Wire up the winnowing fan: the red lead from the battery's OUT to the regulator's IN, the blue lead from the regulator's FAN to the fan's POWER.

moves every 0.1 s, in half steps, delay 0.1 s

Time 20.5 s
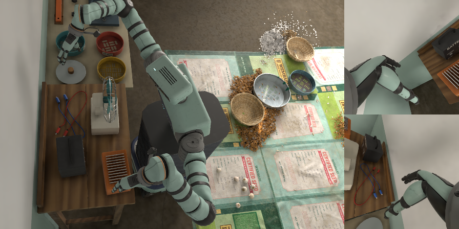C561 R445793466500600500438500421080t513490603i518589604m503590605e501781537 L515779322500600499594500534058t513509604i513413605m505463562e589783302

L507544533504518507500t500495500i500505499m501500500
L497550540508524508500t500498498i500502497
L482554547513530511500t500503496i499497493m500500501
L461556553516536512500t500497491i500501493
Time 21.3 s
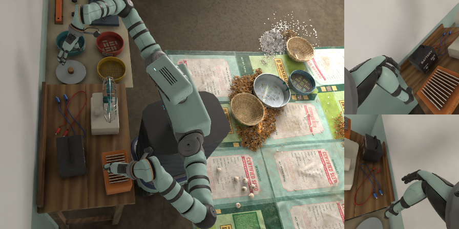C561 R445793466500600500438500421080t513490603i518589604m503590605e501781537 L499800347492598518599509493032t513491593i513430594m505463562e580794299

L422532586508524498500t500497497i500503497m501500500
L419530587503518497500t501492495i501508496m500500501
L417530588499512496500i501510498
L420534585494506493500t500495499i500503499m499500500
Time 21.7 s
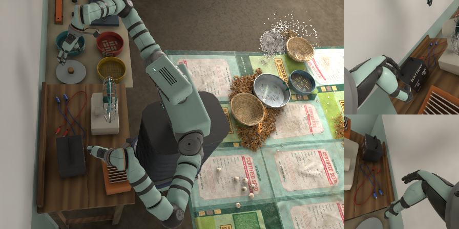C561 R445793466500600500438500421080t513490603i518589604m503590605e501781537 L481807366498597522597507477024t514486591i513436592m506463562e551800306

L421538580490502493500t500490498i501509497m500500498
L422540576488500493500t500499500i500502500m500500499
L421542574486498494500
L423550567482496495500t500502500i500500501m500500501
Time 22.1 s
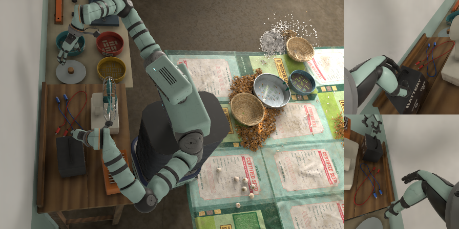C561 R445793466500600500438500421080t513490603i518589604m503590605e501781537 L462816383506599515597498475014t514480590i514442591m505463561e529800322

L426562562480494495500t500493498i501509497m500500499
L431572557477494498500t500499500i500499500m500500501
L437578551475496501500
L453574540476498505500i499495502
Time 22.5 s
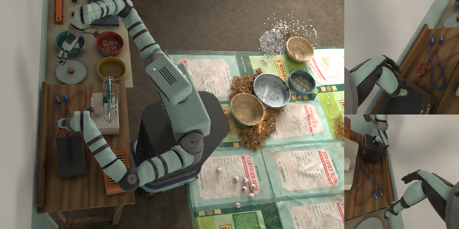C561 R445793466500600500438500421080t513490603i518589604m503590605e501781537 L446831396511599499597489479011t514478590i515445590m505463562e516803342

L471568529477500506500
L487558520479502508500
L500546515484504509500
L505534511488504508500
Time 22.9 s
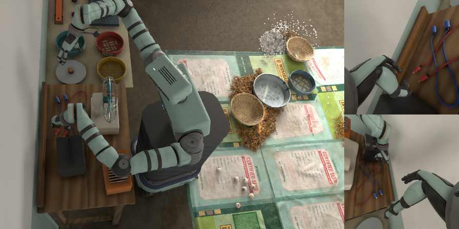C561 R445793466500600500438500421080t513490603i518589604m503590605e501781537 L439845402507598483597489480015t514480590i514441592m505463563e512808351

L509524510490504507500
L508516506493504506500
L507508502497502503500
L506502500
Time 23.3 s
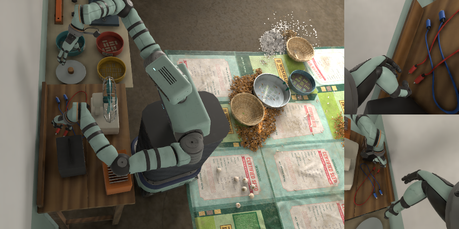C561 R445793466500600500438500421080t513490603i518589604m503590605e501781537 L439850403503597477597492478015t514480590i514441592m505463563e512810352

hold
hold
L506504500
L508514500
L511526501
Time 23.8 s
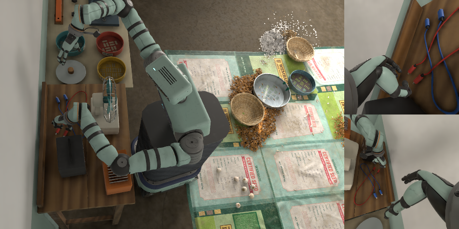C561 R445793466500600500438500421080t513490603i518589604m503590605e501781537 L440852404502597476597492478015t514480590i514441592m505463563e512811352

L511534501
L511540503500502500500
L513538503
L513532501
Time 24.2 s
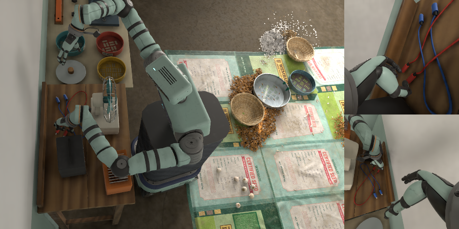C561 R445793466500600500438500421080t513490603i518589604m503590605e501781537 L441860405502597476597492477015t514480590i514441592m505463563e513816351

L512524499
L508516498
L504510499
hold
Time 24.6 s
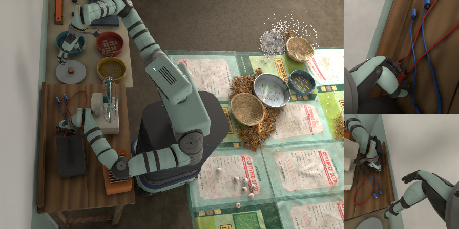C561 R445793466500600500438500421080t513490603i518589604m503590605e501781537 L442865405502597476597492477015t514480590i514441592m505463563e513818351

hold
Lt500498500i500503500
Lt501495500i501505500
L504500501
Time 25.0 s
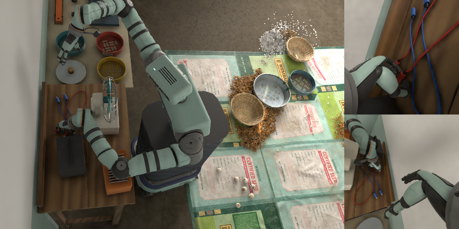C561 R445793466500600500438500421080t513490603i518589604m503590605e501781537 L442865405502597476597492477014t514480590i514443591m505463563e513819351

Li501504500
Lt500498500i500504501
Lt500498500i500504500
Lt500498500i500504500
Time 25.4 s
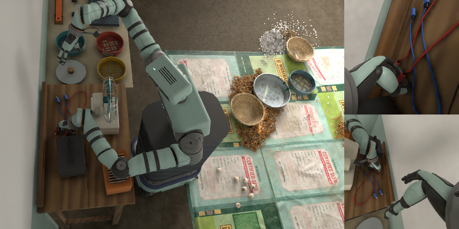C561 R445793466500600500438500421080t513490603i518589604m503590605e501781537 L442866405502597476597492477007t515475590i515447591m505463563e513819351

Lt500497500i501505500
Lt500499500i500500501
Lt500497498i500503498m500500499
L506500498t501493496i501507496m500500497
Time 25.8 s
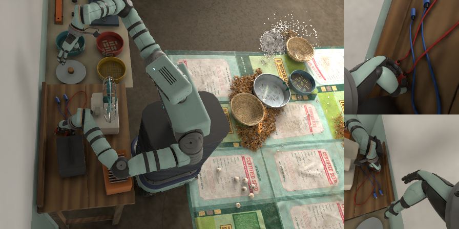C561 R445793466500600500438500421080t513490603i518589604m503590605e501781537 L442865405502597476597492477004t515474591i515450592m505463563e513819351

Lt501489495i502511494
Li502510495m500500497
L504500499t501489496i502511495m500500497
Lt501489495
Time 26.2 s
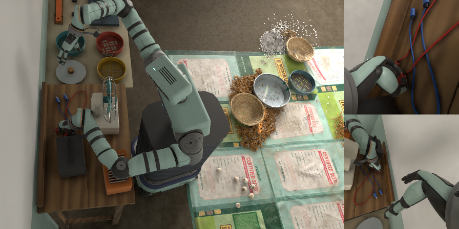C561 R445793466500600500438500421080t513490603i518589604m503590605e501781537 L442866405502597476597492477002t515472589i515451591m505463560e513819351

L504500499m500500497
Li502511494
hold
Lm500500498
R503498497t500502501i500498501m500497500 L504500499t502487493i503513492m500500498
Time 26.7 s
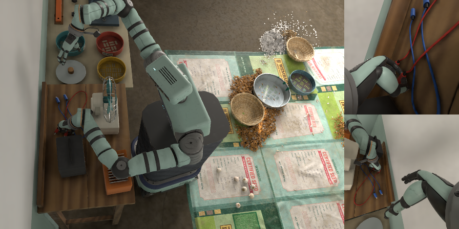C561 R445793466500600500438500421080t513490603i518589604m503590605e501781537 L442866405502597476597492477002t515472590i515451591m505463555e513819351

R502500491500498500500t500508501i500492501m500492500 L504494499t502480488i504519486
R500504479500496500500t500511501i500489501m500488500 L501488498500502500500t503479488m500499498
R497512453499492498500t500512500i500488500m500488500 L498474494501512496500t502480489i504519487
R493520429499488498500t500512500i500489500m500488500 L495464491501522489500t502485492i503516490m500499498
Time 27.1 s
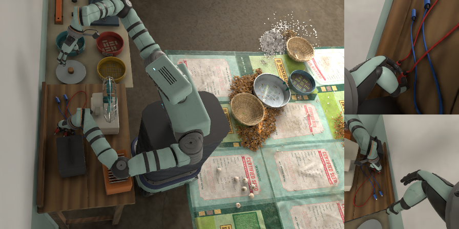C561 R444794463500600500440500420069t513498605i518579606m503580605e500781536 L442864405502597476597492475002t515471590i516451591m505463553e513818351

R490528420499486498500t500512500i500489500m500488500 L495462489503532487500t501489495i502512493
R491532417497484497500t500514500i500488500m500488500 L495462491504542484500t501490495
R492530413497484497500t500513500i500489500m500488500 L506456498504550484500t501488493i502514491
R492530411498484499500t500511500i500488500m500488500 L520450505504556484500t502485492i503516489
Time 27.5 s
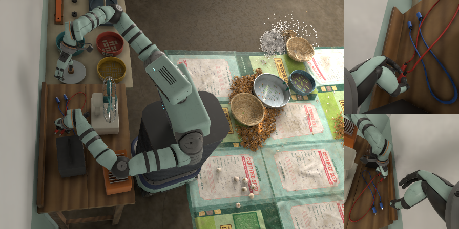C561 R441802443504600499451501413036t513515605i518564605m504564605e487781523 L440855404506597477582481445002t515471590i516451592m505462552e513814351

R493536402498482499500t500510500i500487500m500488500 L540444508504560484500t502483491i503518488m500500501
R495540393498482499500t500510500i500489500m500489500e450520418 L557442511504560486500t503481489i503519486
R499546384498482499500t500506500m500495500 L568448506502558491500t503479487i504521484
R503548383498482499500m500496500 L578458497501552496500
